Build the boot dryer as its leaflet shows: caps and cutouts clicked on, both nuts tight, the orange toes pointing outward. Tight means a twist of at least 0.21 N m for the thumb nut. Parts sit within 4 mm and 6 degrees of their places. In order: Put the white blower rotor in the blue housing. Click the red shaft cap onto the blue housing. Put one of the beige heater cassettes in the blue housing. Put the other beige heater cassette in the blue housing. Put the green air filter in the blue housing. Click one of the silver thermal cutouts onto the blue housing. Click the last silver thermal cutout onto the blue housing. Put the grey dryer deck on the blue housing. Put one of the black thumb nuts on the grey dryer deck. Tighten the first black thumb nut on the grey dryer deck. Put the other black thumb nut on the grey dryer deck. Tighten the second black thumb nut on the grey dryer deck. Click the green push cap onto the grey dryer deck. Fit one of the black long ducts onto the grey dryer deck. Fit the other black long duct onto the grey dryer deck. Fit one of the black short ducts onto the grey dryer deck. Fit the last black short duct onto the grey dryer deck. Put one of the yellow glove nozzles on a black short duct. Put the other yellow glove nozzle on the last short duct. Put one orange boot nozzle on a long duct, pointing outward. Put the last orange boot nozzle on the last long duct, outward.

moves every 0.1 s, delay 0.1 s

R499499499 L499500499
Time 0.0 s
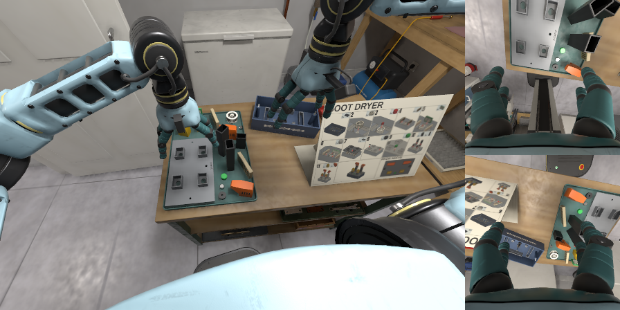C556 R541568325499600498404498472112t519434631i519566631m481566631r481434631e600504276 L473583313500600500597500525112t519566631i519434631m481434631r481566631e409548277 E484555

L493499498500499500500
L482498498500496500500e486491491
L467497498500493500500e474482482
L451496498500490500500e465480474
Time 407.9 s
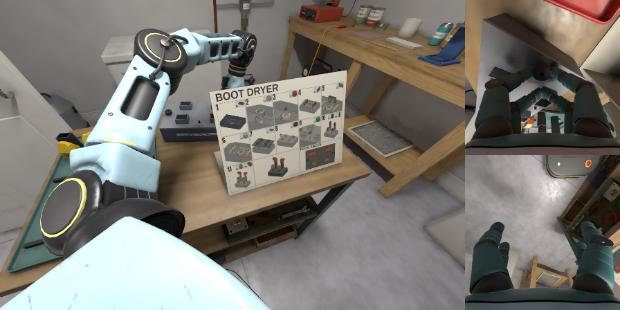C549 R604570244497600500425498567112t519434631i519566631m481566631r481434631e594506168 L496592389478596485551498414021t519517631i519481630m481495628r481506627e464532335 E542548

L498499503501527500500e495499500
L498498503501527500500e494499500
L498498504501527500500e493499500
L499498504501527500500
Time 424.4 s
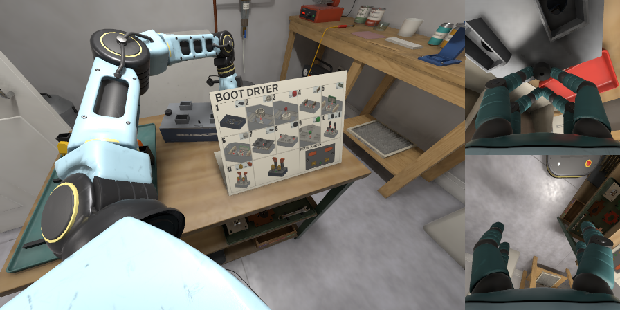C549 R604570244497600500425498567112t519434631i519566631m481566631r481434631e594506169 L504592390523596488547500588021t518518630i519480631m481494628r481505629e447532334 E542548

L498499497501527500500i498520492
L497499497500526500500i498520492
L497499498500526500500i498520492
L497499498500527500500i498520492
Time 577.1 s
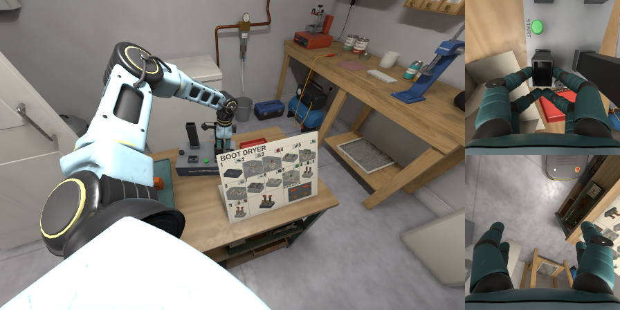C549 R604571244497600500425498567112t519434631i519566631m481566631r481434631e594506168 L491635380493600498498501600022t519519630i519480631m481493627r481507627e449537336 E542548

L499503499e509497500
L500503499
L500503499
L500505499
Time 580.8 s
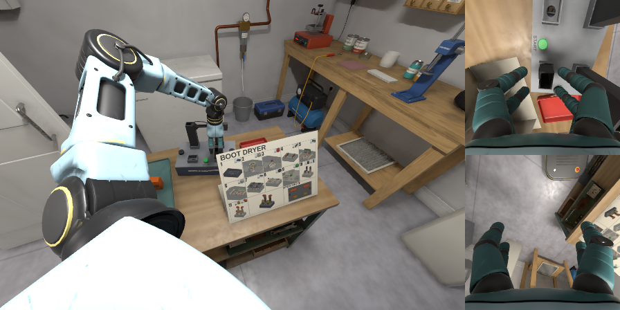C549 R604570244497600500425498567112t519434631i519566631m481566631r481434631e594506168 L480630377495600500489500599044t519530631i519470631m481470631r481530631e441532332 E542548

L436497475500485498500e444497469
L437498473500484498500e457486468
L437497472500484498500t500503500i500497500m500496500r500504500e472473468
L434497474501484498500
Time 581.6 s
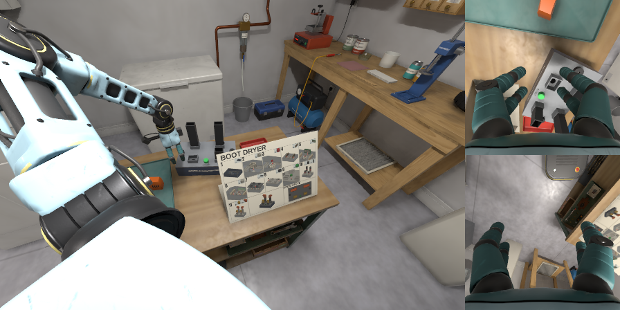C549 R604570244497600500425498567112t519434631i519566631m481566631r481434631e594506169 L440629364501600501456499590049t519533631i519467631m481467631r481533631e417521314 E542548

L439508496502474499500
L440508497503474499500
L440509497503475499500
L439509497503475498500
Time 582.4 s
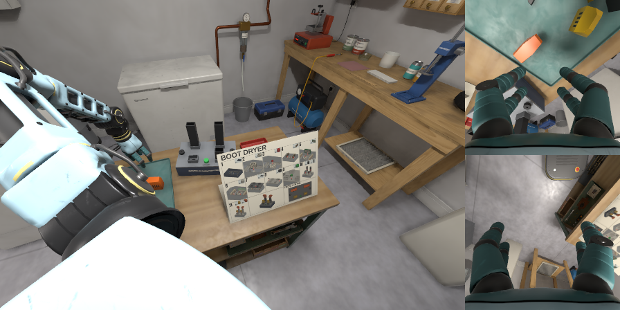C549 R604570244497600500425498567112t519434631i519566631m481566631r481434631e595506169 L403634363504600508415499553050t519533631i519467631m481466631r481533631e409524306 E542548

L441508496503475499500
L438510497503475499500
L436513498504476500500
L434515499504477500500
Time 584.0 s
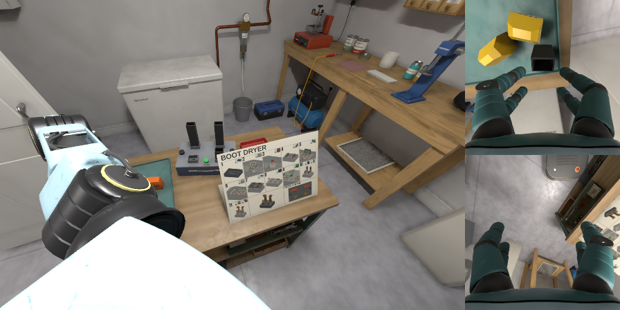C549 R604570244497600500425498567112t519434631i519566631m481566631r481434631e595506169 L351649363498598517401499490050t519533631i519467631m481466631r481533631e409561315 E542548

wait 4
L501499498
hold
L501499498
hold
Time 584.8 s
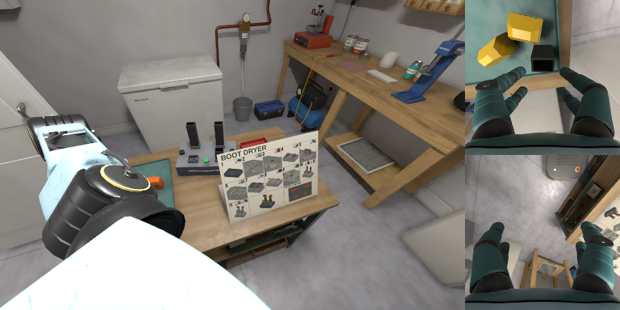C549 R604570244497600500425498567112t519434631i519566631m481566631r481434631e595506169 L351649363497598517401499490050t519533631i519467631m481466631r481533631e409561315 E542548

hold
hold
hold
R500505498e500504500 L500504498e500504500
R500513498e500512500 L500512498e500512500
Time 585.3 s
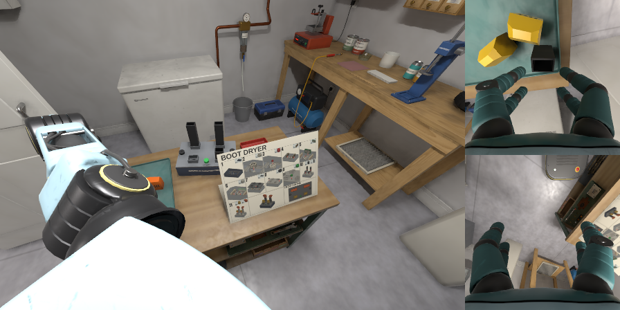C549 R604570244498600500425498567112t519434631i519566631m481566631r481434631e595506169 L351649363497598517401499490050t519533631i519467631m481466631r481533631e409560315 E542548

R500520498e500520500 L500520498e500520500
R500523499e500523500 L500522499e500523500
R500518499e500519500 L500518499e500519500
hold
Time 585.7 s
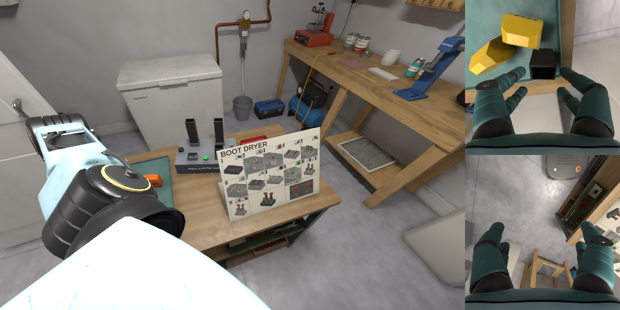C549 R604571244497600500425498567112t519434631i519566631m481566631r481434631e595506169 L351649363497598517401499490050t519533631i519467631m481466631r481533631e409560315 E542548

hold
hold
hold
L500499500m500501500
L500500501t500496500i500506500m500506500r500494500
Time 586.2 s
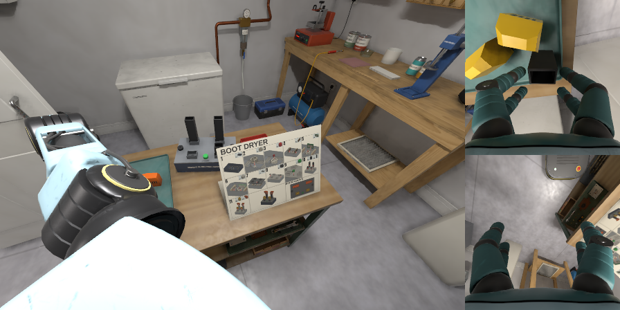C549 R604570244498600500425498567112t519434631i519566631m481566631r481434631e595506169 L351649363497598517401499490050t519533631i519467631m481466631r481533631e409560315 E542548

L499500501t500497500i500503500m500504500r500497500
Lt500496500i500506499m500506499r500494499
L500500500t500500501i500500501m500501500r500499500
Li500499500m500499500
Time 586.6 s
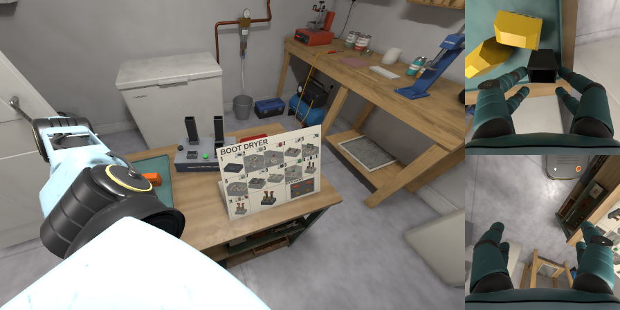C549 R604570244497600500425498567112t519434631i519566631m481566631r481434631e595506169 L351649363498598517401499490043t519530631i519471631m481470631r481530631e410563315 E542548

hold
Li500499500m500499500r500501500
Lt500499499
Lt500494499i500505500m500505500r500495500
Lr500495500
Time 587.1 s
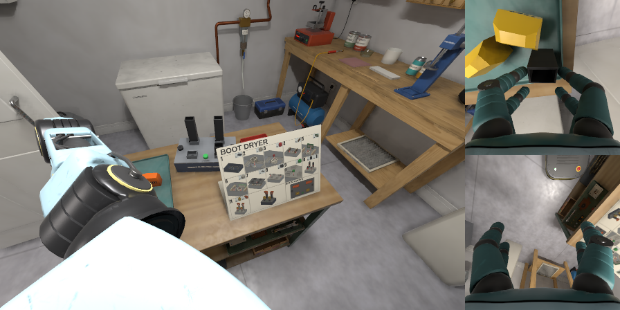C549 R604570244497600500425498567112t519434631i519566631m481566631r481434631e595506169 L351649364498598517401499490044t519530631i519470631m481470631r481530631e410563315 E542548

Lt500495500
Lt500499500i500502500m500502500r500499500
Lt500496499i500508498m500506498r500494498
Lt500492498i500513497m500512497r500489497
Lt500491497i500515496m500513496r500487496
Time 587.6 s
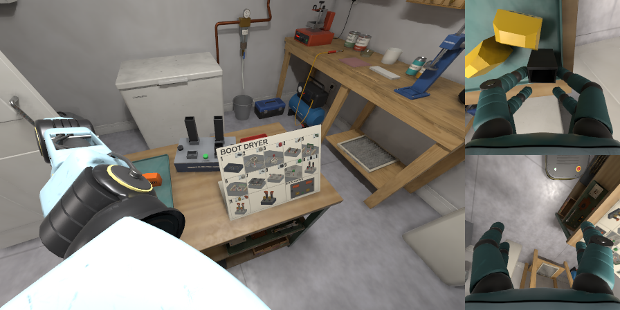C549 R604570244497600500425498567112t519434631i519566631m481566631r481434631e595506169 L351649364497598517401499490037t519526631i519473631m481475631r481525631e410563315 E542548

Lt500489497i500516496m500511497r500489497
Li500517496m500507498r500493498
Lt500490498
Lt500491498i500515496m500501500r500499500
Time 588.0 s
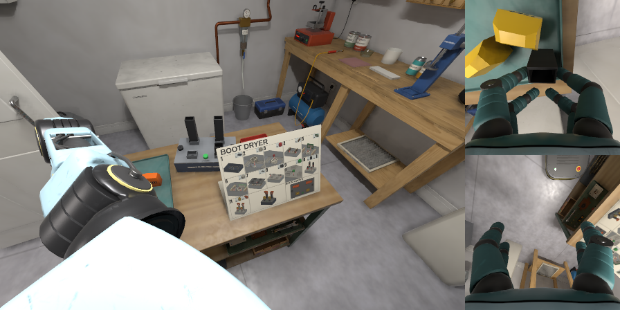C549 R604570244498600500425498567112t519434631i519566631m481566631r481434631e595506169 L351649364497598517401499490035t519525630i519474631m481488627r481512627e410563315 E542548

Lt500492498i500514496m500498501r500502501
Lt500493499i500511497m500495502r500504502
Lt500494499i500510498m500494502r500506502
Lt500495499i500509498m500495502
Li500508498m500496501r500504501
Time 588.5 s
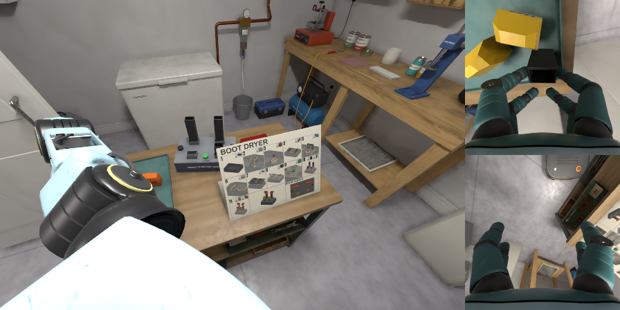C549 R604570244497600500425498567112t519434631i519566631m481566631r481434631e595506169 L351649364497598517401499490035t519526631i519474631m481485629r481515628e410563315 E542548

hold
Lt500493499i500510498m500500499r500500501
Lt500492498i500512497m500503499r500497499
L500497498t500491498i500514497m500505499r500496499
L500495498i500513497m500503499
L500489498t500493499m500501500r500499500
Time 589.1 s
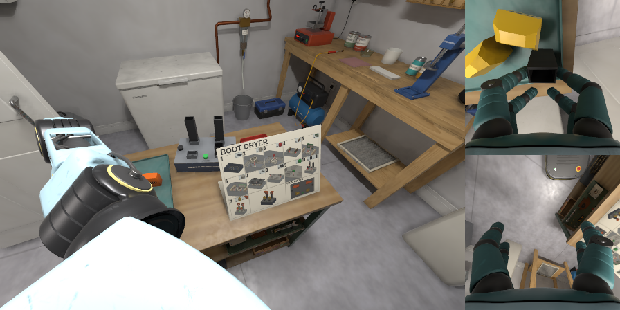C549 R604570244497600500425498567112t519434631i519566631m481566631r481434631e595506169 L351649364497598517401499490035t519525631i519474631m481485629r481515629e410563315 E542548

L501481499i500511498m500498501r500501501
L502470498t500495499i500510498m500497501r500503501
L502458498i500508498m500496501r500504501
L506450499t500496499i500507498m500495501r500505501e487449481
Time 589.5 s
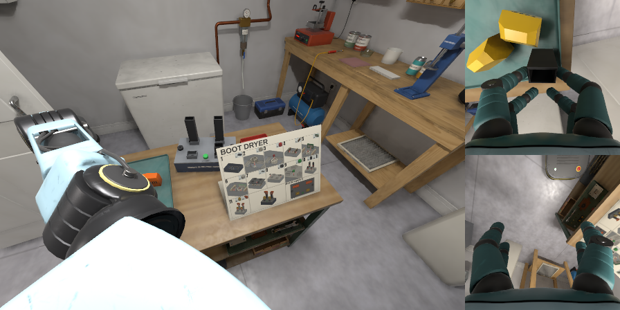C549 R604570244498600500425498567112t519434631i519566631m481566631r481434631e595506169 L351645363497598517401499489035t519525631i519474631m481485629r481515629e407556313 E542548

L513449501t500497499i500505499m500495501r500505501
L526457504i500506499m500497501r500503501
R501500499 L542469508500502500500t500494499i500510498m500502500r500498500
L553479510t500491498i500514496m500507498r500493498
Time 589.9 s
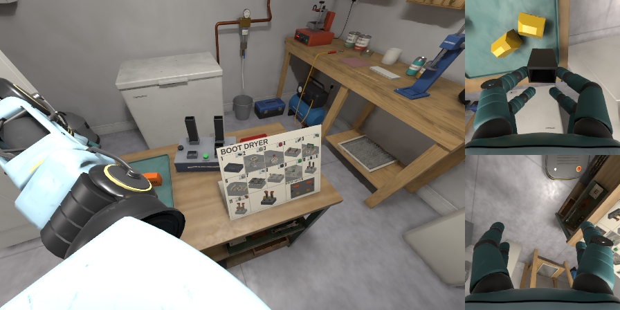C549 R604570244498600500425498567112t519434631i519566631m481566631r481434631e595506169 L354630364497598518401499489036t519526631i519473631m481480630r481520630e404540307 E542548

L560484511500502499500t500490498i500516496m500508497r500491497
L562487510500502499500t500491498i500514496m500505498r500495498
L562489509500502499500t500493499i500511497m500499500r500501500
L562492509500502499500t500495499i500509498m500496502r500505502
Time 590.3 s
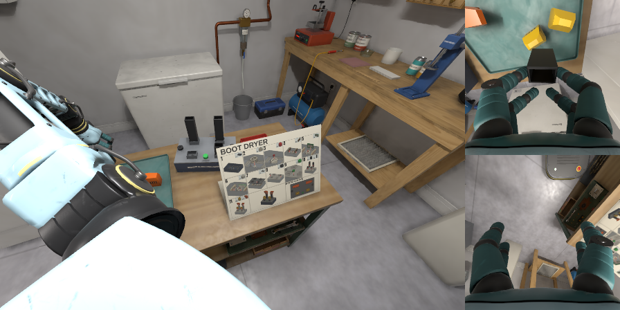C549 R604570244498600500425498567112t519434631i519566631m481566631r481434631e595506169 L370624367497598518400498491035t519525631i519474631m481487628r481513628e408526306 E542548

L562494509500502499500t500496499i500507498m500494502r500506502
L561496510t500497500i500506499m500494502r500506502
L561498510500502499500i500505499m500495501r500505501
L561499510i500506499m500497501r500503501
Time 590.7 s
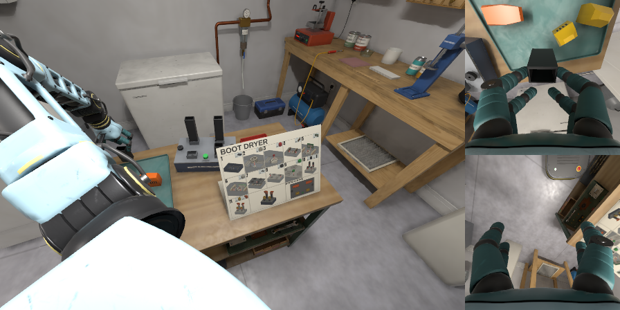C549 R604570244498600500425498567112t519434631i519566631m481566631r481434631e594506169 L390622371497598518400498493036t519525631i519474631m481482630r481518630e414518308 E542548

L561499510499502499500t500495499i500507499m500499500r500500499
L560498510m500501500r500499500
L560497510499502499500
L560497510t500496499e524492513
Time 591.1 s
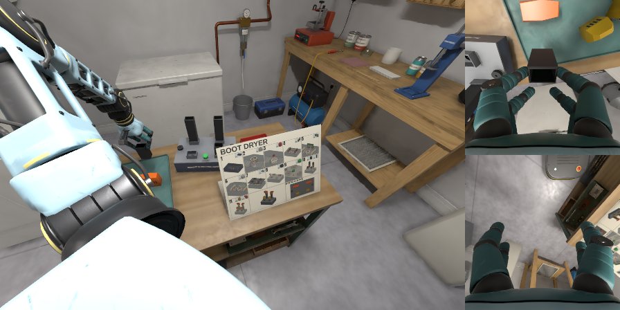C549 R604570244498600500425498567112t519434631i519566631m481566631r481434631e594506169 L408622375497598518400498495036t519525632i519474631m481480630r481520630e422514312 E542548

L561496510500502499500e526493513
R500500498 L561496510i500506499m500499500r500501500
L561496510500502499500t500497499
L560499509i500505499m500498500r500502500
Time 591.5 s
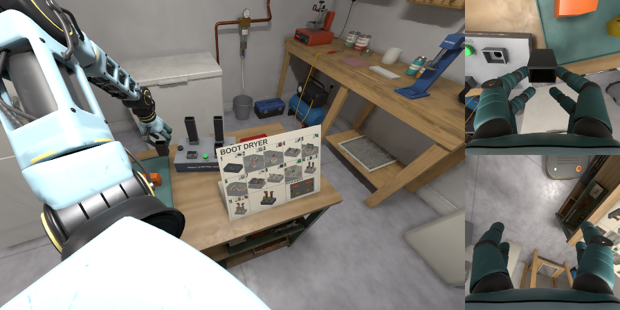C549 R604571244498600500425498567112t519434631i519566631m481566631r481434631e594506169 L427621378498598517400498497036t519525631i519473631m481481630r481519630e431511317 E542548

L558504508m500499500
L552508507500501499500t500495499i500508498m500502500r500498500
L541510505t500493498i500511497m500505498r500495498e519508513
L528509502t500492498i500513496m500507498r500493498e509508509
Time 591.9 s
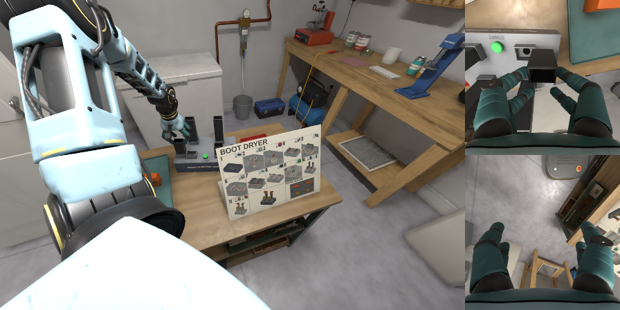C549 R604571244498600500425498567112t519434631i519566631m481566631r481434631e594506169 L445622382498598517400498498036t519525631i519473631m481479630r481521630e442511321 E542548

L515505501i500512497
Lt500493499m500502500r500498500
Lt500494499i500510498m500499501r500501501
Lt500495499i500508498m500497501r500503501
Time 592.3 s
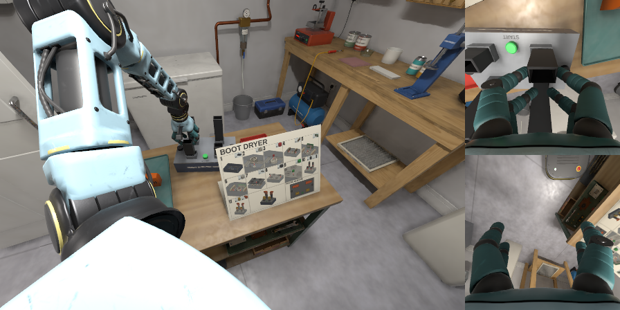C549 R604571244498600500425498567112t519434631i519566631m481566631r481434631e594506168 L452624383499599517400499498035t519525631i519474631m481485628r481515629e444512323 E542548

Lt500496499i500506499m500495501r500504501
Lt500497499i500505499m500495501r500505501
Lm500495501r500505501
Li500506498m500498500r500502500
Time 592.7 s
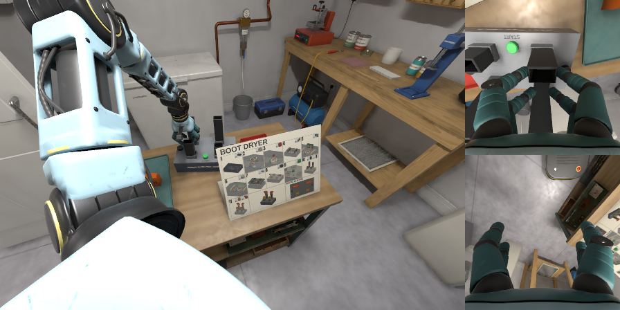C549 R604571244497600500425498567112t519434631i519566631m481566631r481434631e594506168 L453624383499599517400499498036t519525631i519474631m481481630r481518630e444513323 E542548

Lt500493499i500510498m500504499r500496499
Lt500491498i500515496m500509498r500492498
L499499499t500489497i500516495m500510497r500490497
Lt500491498i500515496m500506498r500494498
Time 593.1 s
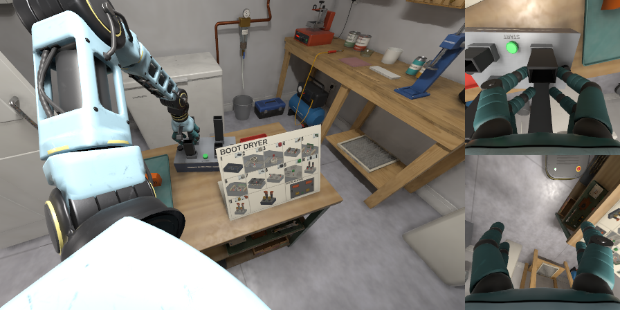C549 R604571244497600500425498567112t519434631i519566631m481566631r481434631e594506168 L453624383499599517400499498035t519525631i519474631m481481630r481519630e444513323 E542548

Lt500493498i500512497m500499500r500501500
Lt500495499i500509498m500495502r500505502
Lt500496499i500507498m500493502r500507502
Lt500497500i500506499m500493502r500506502
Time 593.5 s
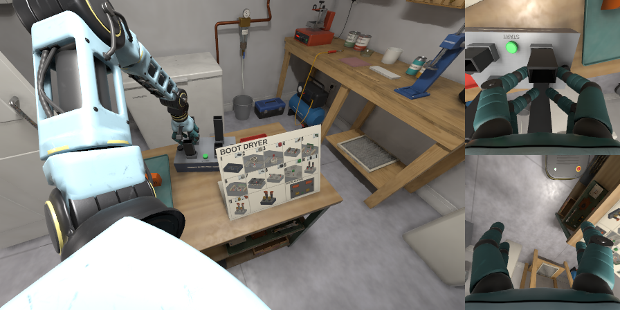C549 R604571244497600500425498567112t519434631i519566631m481566631r481434631e594506168 L452624383499599517400499498035t519525631i519474631m481486628r481514628e444513323 E542548

Li500505499r500505501
Lt500495499i500508498m500499500r500501500
L501500500499500500500t500494498i500510498m500503499r500498499
L502501502498500500500t500493498i500511498m500504499r500496499
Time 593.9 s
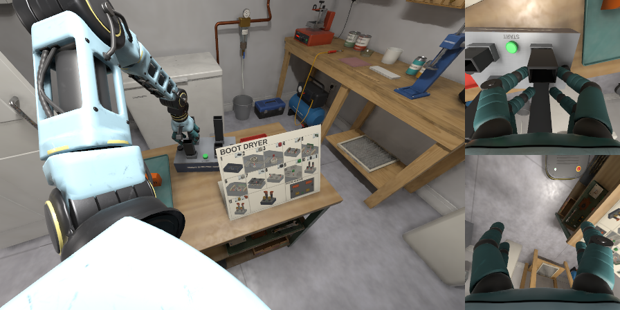C549 R604571244497600500425498567112t519434631i519566631m481566631r481434631e594506168 L452624383499599517400499498036t519526631i519474631m481480630r481520630e444513323 E542548

L502503502
L502503502t500492498i500513497m500504499r500496499
L501503501i500512497m500502499
L501502500t500494499i500511498m500501500r500499500
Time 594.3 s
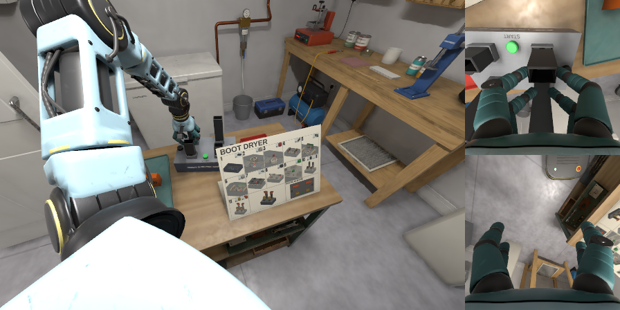C549 R604571244497600500425498567112t519434631i519566631m481566631r481434631e594506168 L453625384499599515400499498035t519525631i519474631m481484629r481516629e444514325 E542548

L500503499t500495499i500509498m500498501r500502501
L500503499i500508498m500497501r500504501
L500504499t500496499i500507498m500496501r500504501
L500504499i500506499m500496501r500504501
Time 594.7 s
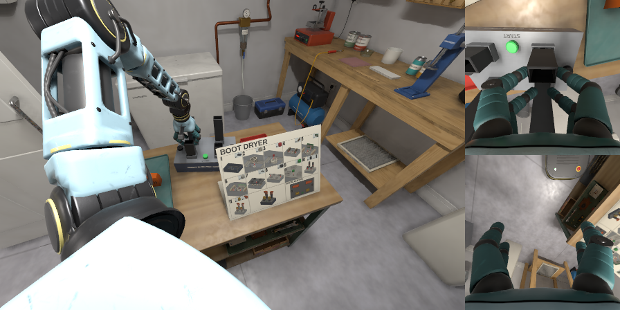C549 R604571244497600500425498567112t519434631i519566631m481566631r481434631e594506168 L453626384499599515400499498035t519525631i519474631m481484629r481516629e444515325 E542548

L499505498i500507499
L499506498t500494499i500510498m500502500r500498500
L499508498t500493499i500513497m500505499r500495499
L500508498
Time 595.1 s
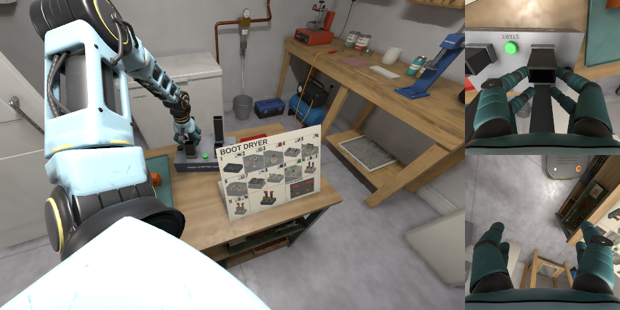C549 R604571244497600500425498567112t519434631i519566631m481566631r481434631e594506168 L453628384499599515400499498035t519525631i519473631m481481630r481519630e444516326 E542548

L500508499i500511497m500502499r500498499
L500507499t500495499i500509498m500498500r500502500
L500507499t500496499i500507498m500496501r500504501
L500506499i500506499m500495501r500505501
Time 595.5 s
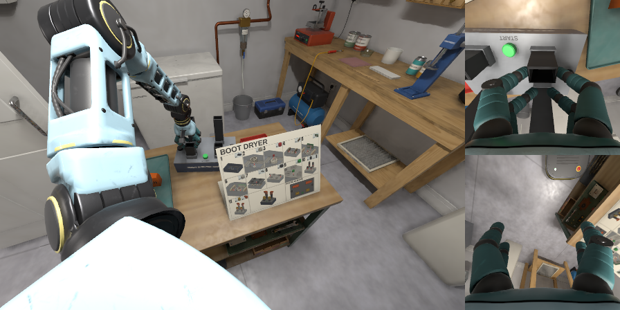C549 R604571244497600500425498567112t519434631i519566631m481566631r481434631e594506168 L453631384499599515400499498035t519525631i519474631m481485629r481515629e445518327 E542548

L500504499t500497499i500505499m500496501r500504501
Lt500496499i500506499
Lt500493499i500510498m500503499r500497499
Lt500491498i500513497m500507498r500493498
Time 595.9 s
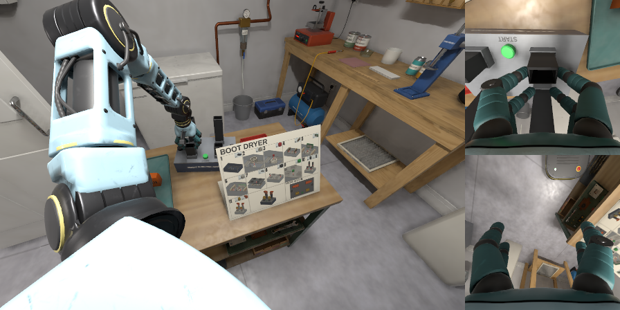C549 R604571244497600500425498567112t519434631i519566631m481566631r481434631e594506169 L453632384499599515400499498036t519526631i519474631m481480630r481520630e445519328 E542548

Lt500490497i500515496m500509497r500491497
Lt500491498i500514496m500506498r500494498
Lt500492499i500512497m500501500r500499500
Lt500493499i500510498m500497501r500503501
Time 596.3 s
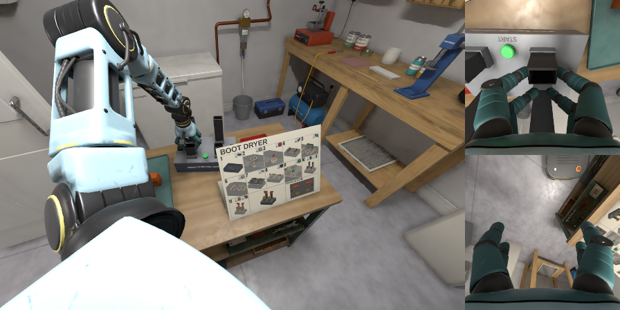C549 R604571244497600500425498567112t519434631i519566631m481566631r481434631e594506169 L453632384499599515400499498034t519525631i519474631m481487628r481513628e445519328 E542548

Lt500495499i500507498m500497501r500503501
Lt500498500i500502500m500499500r500501500
L499500499500500500500t500501500i500499500m500501499r500499499
Lt500503500i500497500m500499500r500501500
Lt500505500i500495500m500496500r500504500
Lt500512500i500488500m500483502r500517502
L500499499t500508500i500492500m500482503r500518503
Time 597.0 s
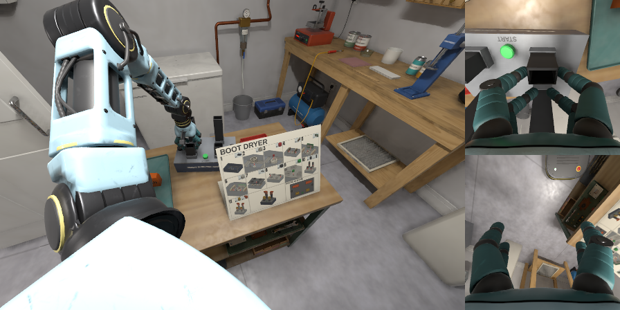C549 R604571244497600500425498567112t519434631i519566631m481566631r481434631e594506168 L453632384499599515400499498041t519528631i519471631m481485628r481515628e445519328 E542548

Lt500504500i500495500m500484502r500516502
hold
Li500501500
Lm500497500r500503500
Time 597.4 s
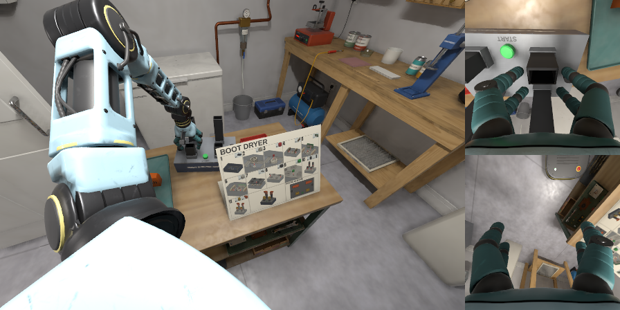C549 R604571244497600500425498567112t519434631i519566631m481566631r481434631e594506168 L453632384499599515400499498056t519536631i519464631m481467631r481533631e445519328 E542548

hold
hold
L499492499
L499485498
L499476497
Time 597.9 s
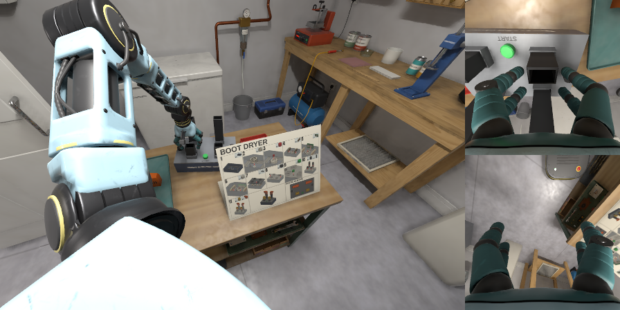C549 R604571244497600500425498567112t519434631i519566631m481566631r481434631e594506168 L453632384499599515400499498055t519536631i519464631m481465631r481535631e445519328 E542548

L496472495500501500500e491483487
L483474490499506500500e476487483
L467481485498511500500e463492480
L451489482497516500500e454499478
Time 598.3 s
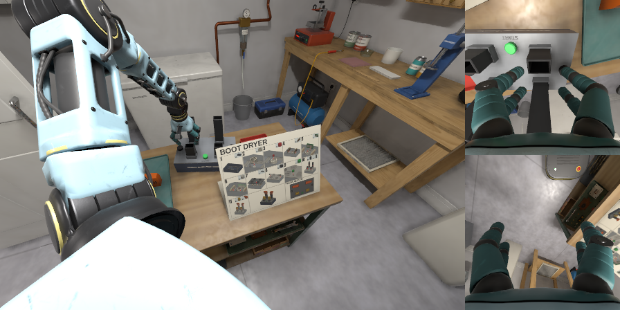C549 R604571244497600500425498567112t519434631i519566631m481566631r481434631e594506168 L450624382499599515400499501055t519535631i519465631m481465631r481535631e442514324 E542548

L441495480497519500500e453504477
L437500479497521501500e455508477
L437504478497522501500m500500501r500500501
L439508479497524502500t500493499i500510499m500510499r500490499
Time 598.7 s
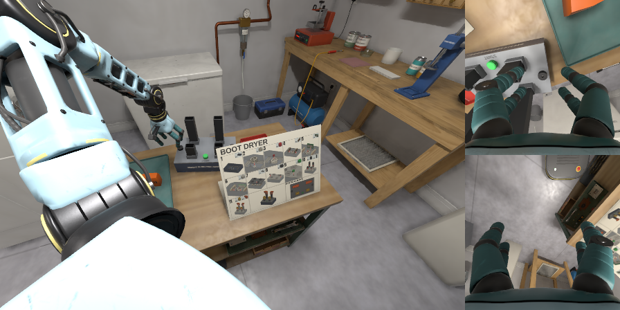C549 R604570244497600500425498567112t519434631i519566631m481566631r481434631e594506168 L433622377502599512402500521055t519535631i519465631m481465631r481535631e428514316 E542548

L440512480496525503500t500497500i500503500m500503500r500497500
L440515481496526503500t500491499i500514498m500514498r500486498
L440516482496525503500t500501500i500498500m500498500r500502500
L439515483497525503500
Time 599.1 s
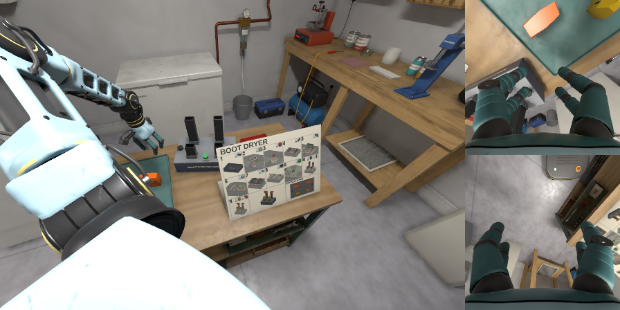C549 R604570244497600500425498567112t519434631i519566631m481566631r481434631e594506169 L415625371503600508411499546040t519529631i519473631m481473630r481527630e416518311 E542548

L438514483497525503500m500494501r500506501
L439514482497525503500
L440515481497525503500i500499500
L442518481498524503500
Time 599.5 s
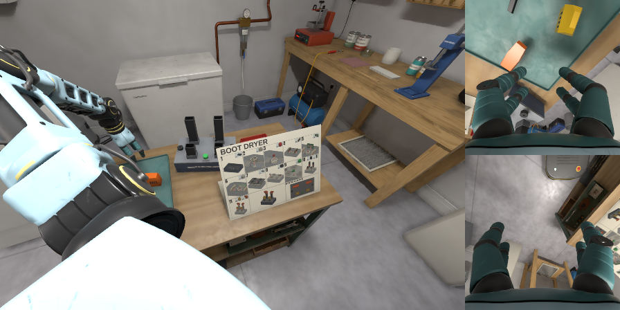C549 R604570244497600500425498567112t519434631i519566631m481566631r481434631e595506169 L396630366503600503427500569048t519532631i519468631m481468631r481532631e410525308 E542548

L445520483498523503500
L455521485499518502500
L467519488499512502500
L481513492
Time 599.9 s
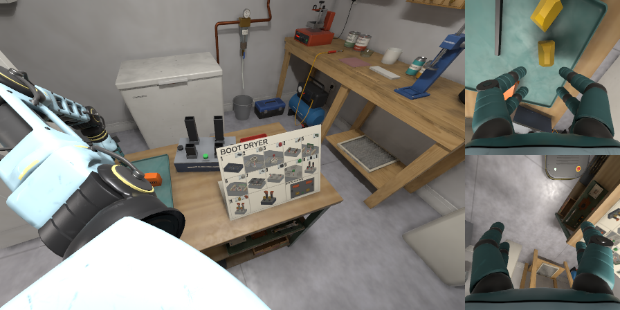C549 R604570244497600500425498567112t519434631i519566631m481566631r481434631e595506169 L380637361502600501445500584048t519532631i519468631m481468631r481532631e406533307 E542548

L491507495
L497502498501501501500
L499500499
hold
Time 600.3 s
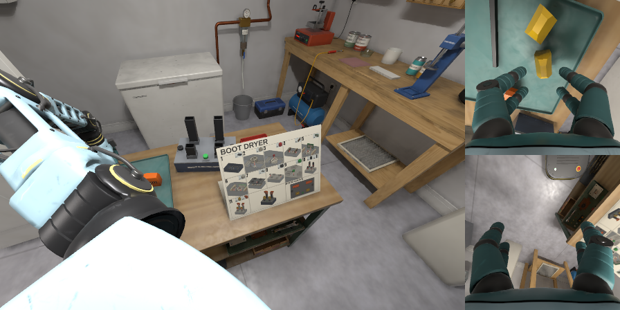C549 R604570244497600500425498567112t519434631i519566631m481566631r481434631e595506169 L376640359501600500448500586048t519532631i519468631m481468631r481532631e405536308 E542548

hold
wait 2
L498503498500497500500
L496507497500494500500
L494516497499492500500
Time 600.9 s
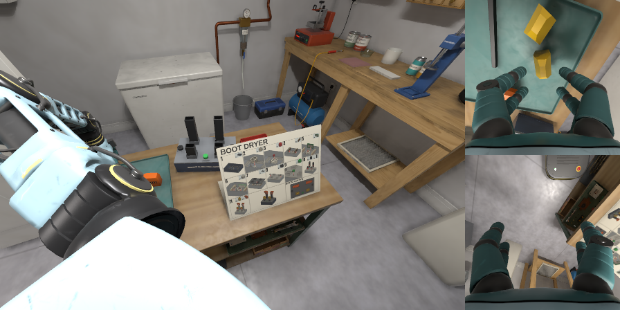C549 R604570244498600500425498567112t519434631i519566631m481566631r481434631e595506169 L376640360500600501448499585048t519532631i519468631m481468631r481532631e405537308 E542548

L494524497499492500500
L496530497
L498532497500497501500
L500528498
